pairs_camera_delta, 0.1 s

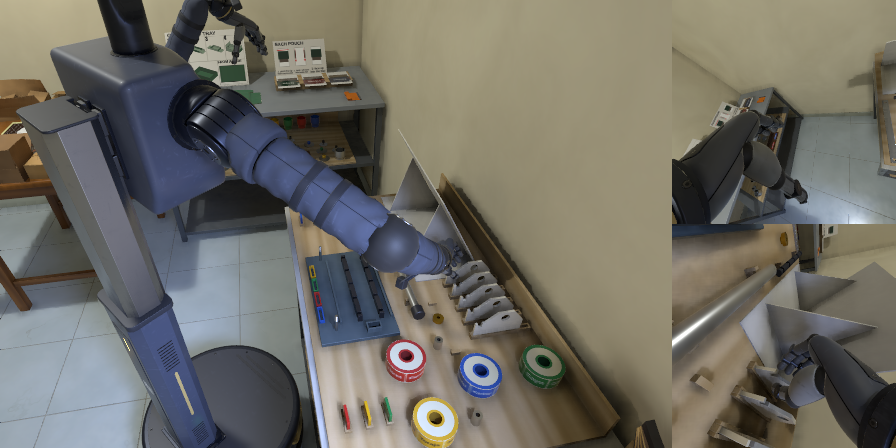R 315 125 1159, 65 52 55, -17 -61 78, 21, tips 15 29 125, 21 65 125, 4 65 125, -12 65 122, -28 68 109. L -265 -517 1319, 1 79 62, -67 46 -58, 96, tips 15 12 123, 21 -106 124, 4 -106 125, -13 -107 122, -28 -104 102. Base. Camera 891, -1 -79 -62

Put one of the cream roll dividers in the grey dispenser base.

R: position x=+5 y=+2 z=+4 rotation rx=+0.1 ry=-0.2 rz=+0.0 grip=+1 thumb thumb_x=+0 thumb_y=+0 thumb_z=+0 middle middle_x=+0 middle_y=+0 middle_z=+1 ring ring_x=+0 ring_y=+0 ring_z=+0 little little_x=+0 little_y=+0 little_z=+0 | L: position x=+0 y=+0 z=+0 | base forward=+0 left=+0 turn_left=+0.0
